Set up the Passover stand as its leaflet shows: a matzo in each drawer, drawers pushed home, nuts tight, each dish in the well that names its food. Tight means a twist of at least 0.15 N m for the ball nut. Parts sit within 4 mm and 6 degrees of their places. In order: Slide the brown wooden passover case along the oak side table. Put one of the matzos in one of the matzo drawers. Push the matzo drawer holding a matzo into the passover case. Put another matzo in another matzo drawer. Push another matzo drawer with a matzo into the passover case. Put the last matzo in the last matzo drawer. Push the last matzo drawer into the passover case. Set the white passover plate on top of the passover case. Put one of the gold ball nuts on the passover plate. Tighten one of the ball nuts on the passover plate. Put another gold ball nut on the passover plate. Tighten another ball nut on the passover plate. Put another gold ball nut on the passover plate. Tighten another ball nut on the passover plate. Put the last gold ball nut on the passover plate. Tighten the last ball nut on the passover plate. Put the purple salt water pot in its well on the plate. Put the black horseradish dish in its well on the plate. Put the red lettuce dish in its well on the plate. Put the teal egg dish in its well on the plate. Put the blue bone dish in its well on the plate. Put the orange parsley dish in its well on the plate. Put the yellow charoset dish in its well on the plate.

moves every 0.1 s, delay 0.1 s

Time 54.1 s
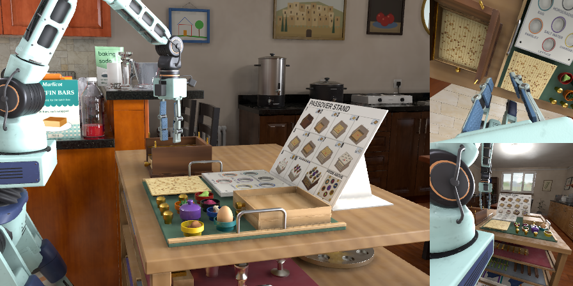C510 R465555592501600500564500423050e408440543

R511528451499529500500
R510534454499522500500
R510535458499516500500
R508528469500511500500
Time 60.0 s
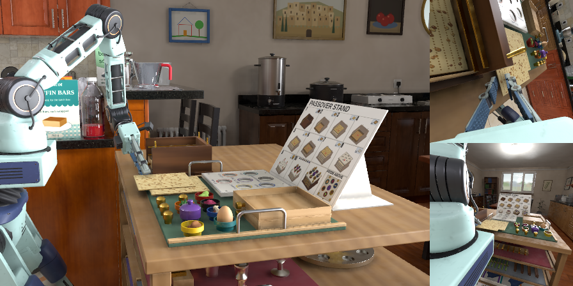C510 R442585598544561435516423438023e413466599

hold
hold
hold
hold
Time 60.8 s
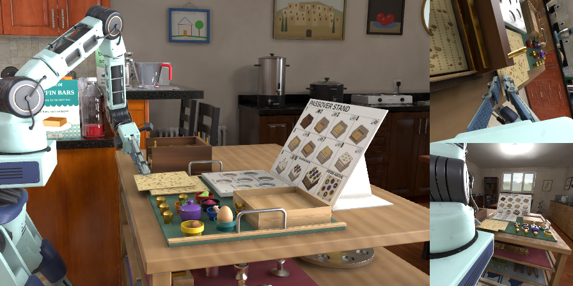C510 R442584598545560434516422440011e413466600

R501486500498500500500
R501483500496501499500
R501481498496501499500e498495496
R501479497496500499500e498493495
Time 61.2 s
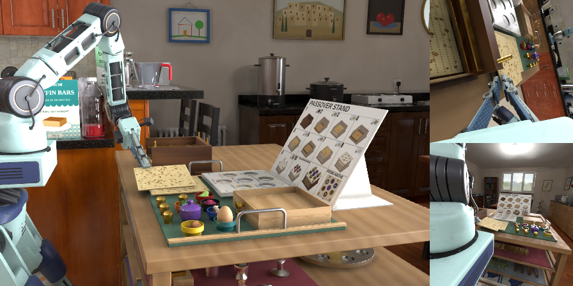C510 R442578598545557431515419443008e412464599

R501478495495500498500
R502479494495500498500
R502481493495500499500
R503482492496500499500
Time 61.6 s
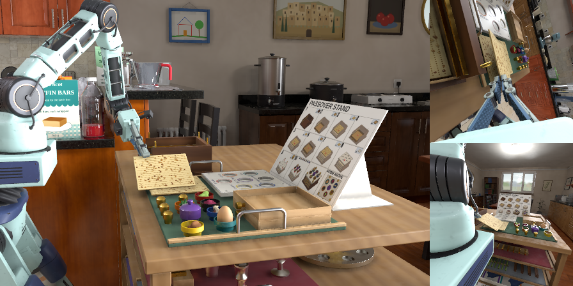C510 R443568595546550426513414451003e410460597

R505481492
R508479491499500499500
R520482481
R534486470499500500500
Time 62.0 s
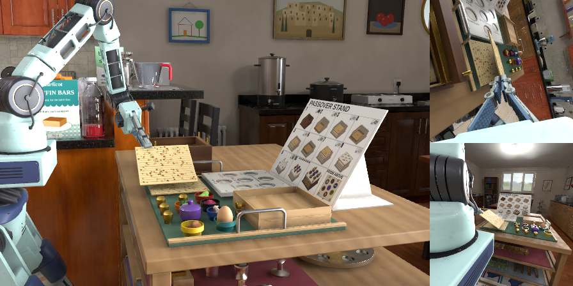C510 R447559590547548426512413452003e408455591

R541489464499500500500
R542489464
R541490464499499499500e509494476
R542493463
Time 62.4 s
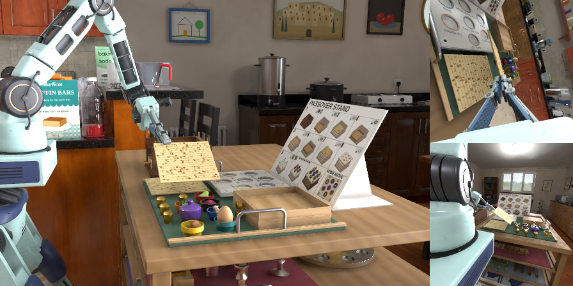C510 R463555577546547425513413453003e410451583

R544495462499500500500
R543497464
R544499464499499499500
R545500463
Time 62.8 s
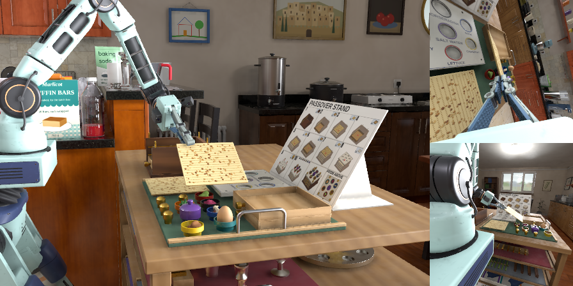C510 R482553560546546424512412454003e415450574

R545501464499499499500
R545502465
R544504465
R543505463
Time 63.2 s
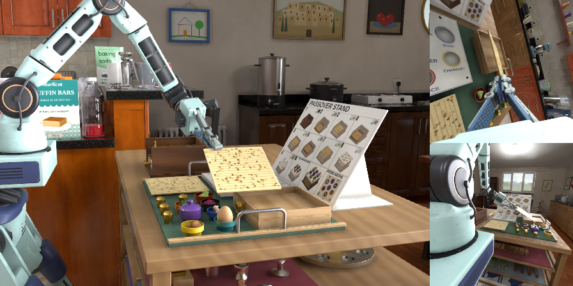C510 R502554545546545424512412455003e422453568

R542506463499499499500
R540505466e520514484
R532504474e515512486
R522503482
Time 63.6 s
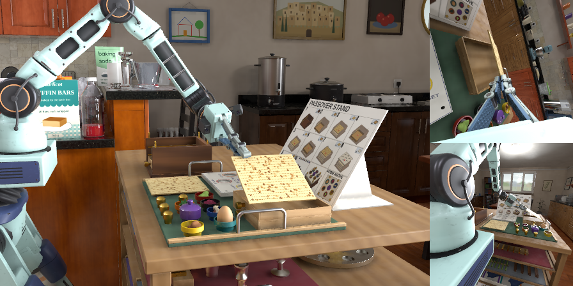C510 R521557528547544424512411456003e432460561

R511502492
hold
hold
hold
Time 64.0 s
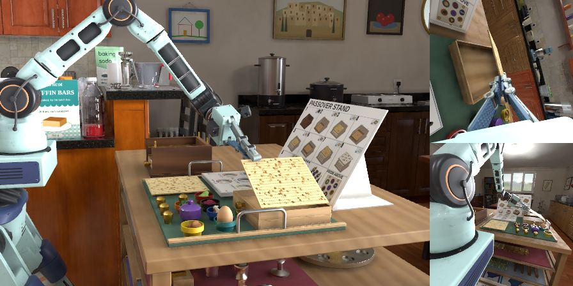C510 R524557526547544424512411456003e434462560

hold
hold
R499507504
R498515507
R498520508502499501500
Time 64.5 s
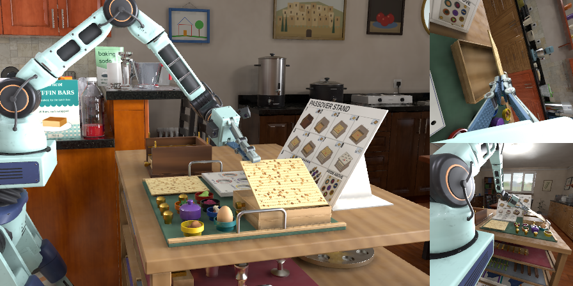C510 R523560527547544424512411456003e435463561

R498521506505499501514
R498522504509500502500
R498523505512500504500
R499519505513500504495
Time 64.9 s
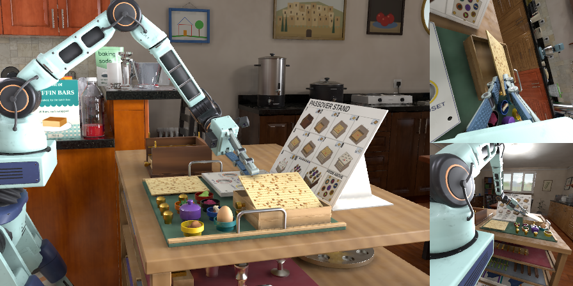C510 R523569529547552428514416448019e436465561

R499514504511500503500
R500506501507500501500
R501500498503500500510
R500496501
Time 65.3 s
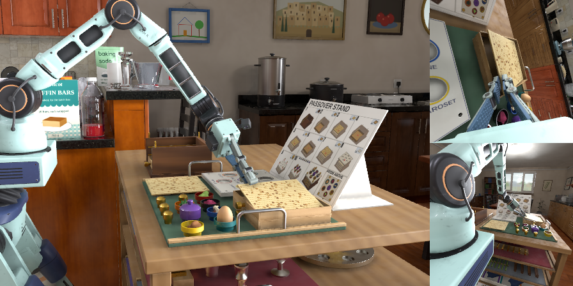C510 R523573530545563436517424437010e436463556

R498494505
R498492507
R498493507
R499497505
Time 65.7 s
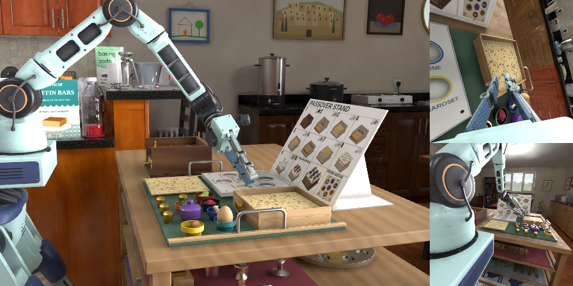C510 R522570533545563436517424437018e434462556

hold
R500500500
hold
R500499499500499501500
R499492497500497504500
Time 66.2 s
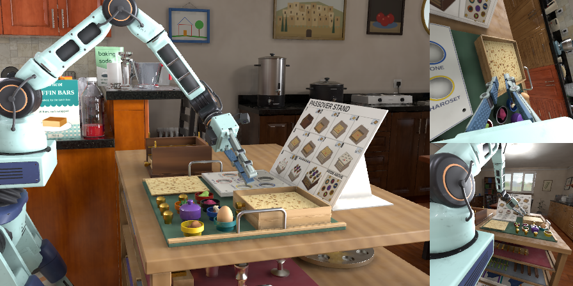C510 R522570533545563436517424437018e434462556

R498485494500494509500
R497487489502487518500
R496496484503480526500
R496500482505476527500
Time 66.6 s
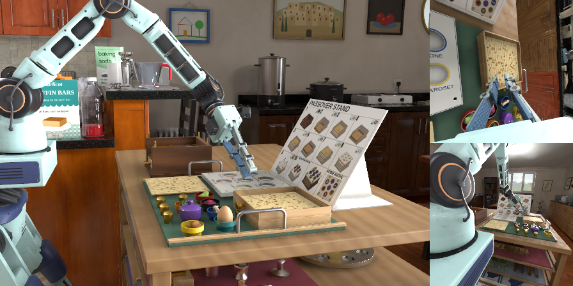C510 R521565530540572443541431441018e431457551

R497501483506473526500e495497453
R496502484507471524500e496502451
R496503483508469522500e496507450
R496504484510469520500
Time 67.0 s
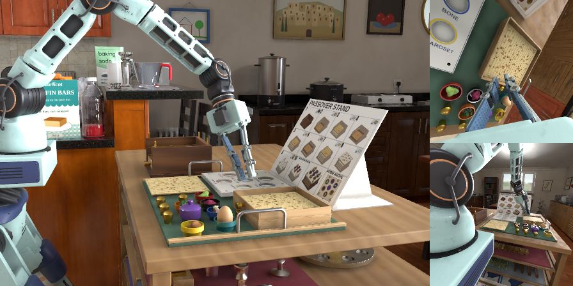C510 R519566522528589464583459462018e429456531

R497505484510468520500
R497507485511468519500
R496509486511469517500
R496508488510473513500
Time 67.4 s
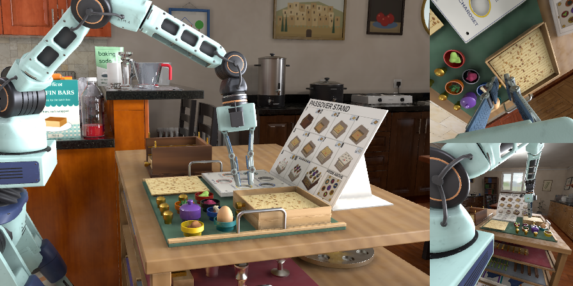C510 R517569515509599491599492508018e431468508

R497507491508480509500
R498504495505489505500
hold
hold
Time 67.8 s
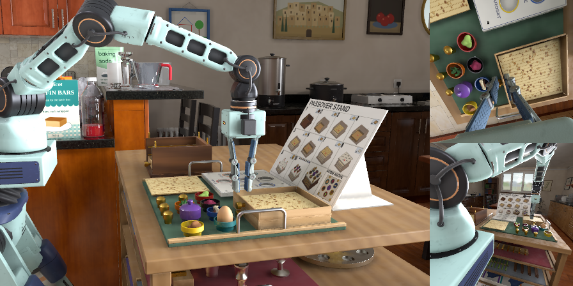C510 R517571513501600501596499526018e433474503

hold
R501509500
R501517500
R501519500
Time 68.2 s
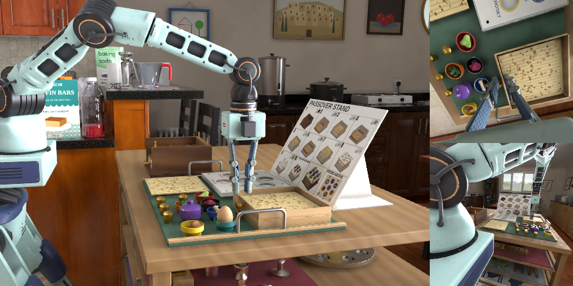C510 R517573513501600500597499526018e434475503

R501515500
R500509501
hold
hold
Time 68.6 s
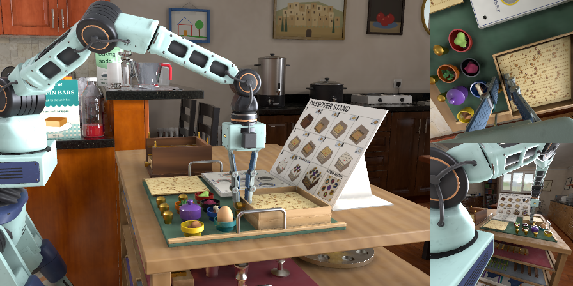C510 R517578513501600500597499526018e435478503

R500500500500499500482
hold
hold
hold
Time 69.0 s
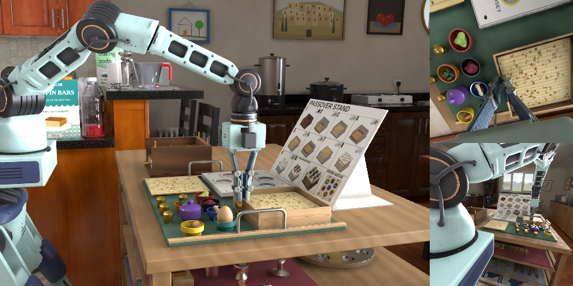C510 R517578513501600500596499527004e435478503

hold
hold
R499491500
R497482503
R489475512
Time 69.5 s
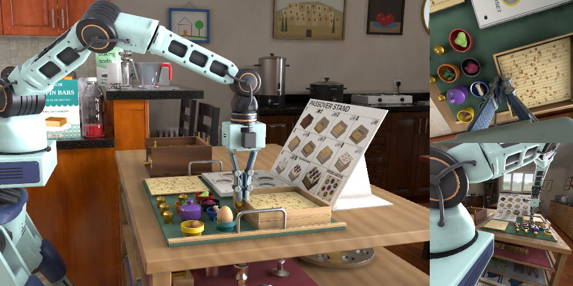C510 R517577513500600500596500527003e435477503

R478473522500500499500e480472502
R469474530
R464477533
R463478536500499500500
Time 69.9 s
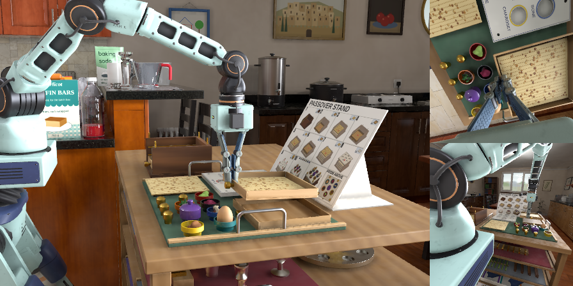C510 R506565523502600500596498527003e424462506

R463477538
R463477540501498500500
R464479540501498500500
R463481542501498500500e476477517
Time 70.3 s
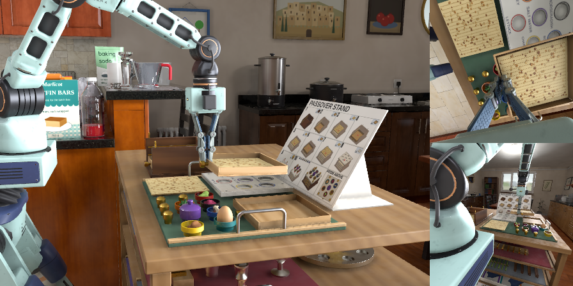C510 R492557538502600500596498529003e415451512

R463482544501497500500
R462484546501497500500
R462486547500497500500
R461489548500497500500
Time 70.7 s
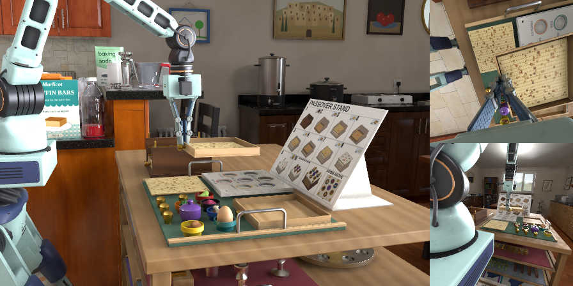C510 R475550556503600501595497532003e403441520

R461492548501496500500
R463495548501496500500
R463497549501497500500
R462497549501498500500
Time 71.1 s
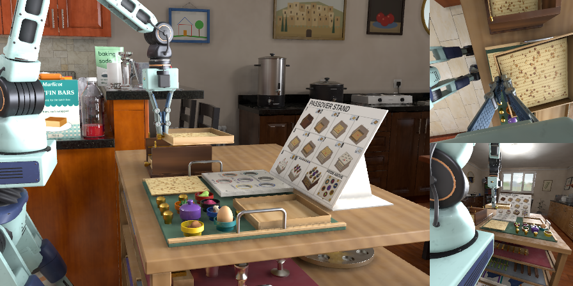C510 R458546577503600500593497537003e393435532

R461497547501498500500e485495518
R460498544501498500500
R461499540
R459500538
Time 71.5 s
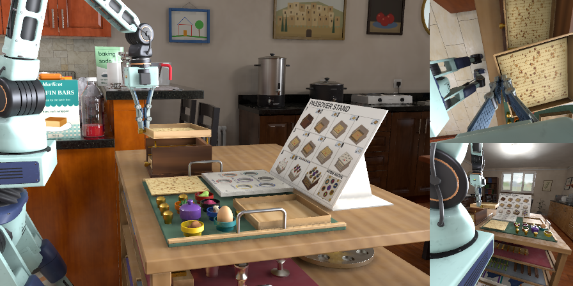C510 R439545599503600500591497540003e385432543

R458499537501500499500
R456499536
R456500534501501500500
R456500532501502500500
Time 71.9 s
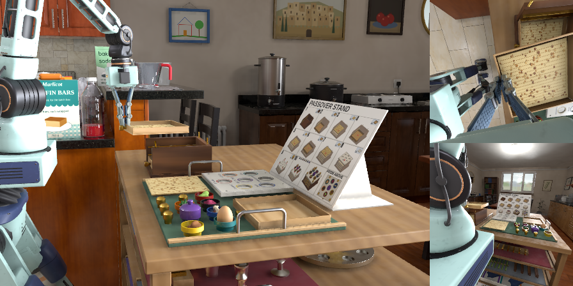C510 R422545612504600501592496540003e379431548

R456502529501503500500
R454508527501503500500
R455517524501503500500
R462530518501504500500
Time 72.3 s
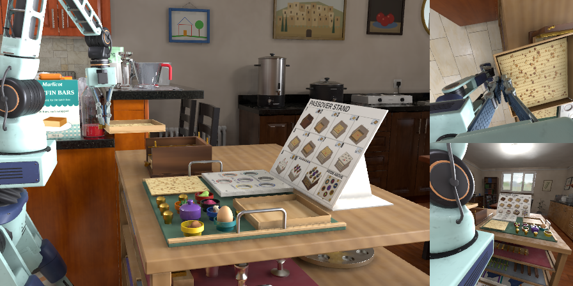C510 R402547625505600501593495536003e382432551

R471541511501504500500
R481546503501503500500
R490543497501502500500
R496532495501502500500
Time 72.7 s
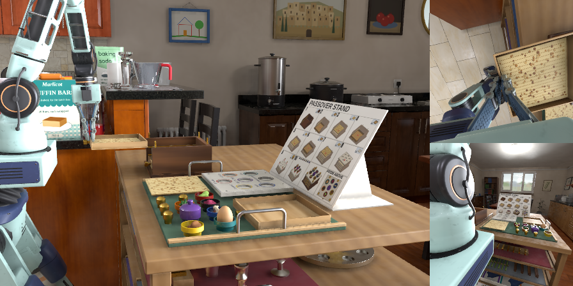C510 R389563630505600500595495531003e395437563

R500521495501502499500
R500510497
R500503499
hold
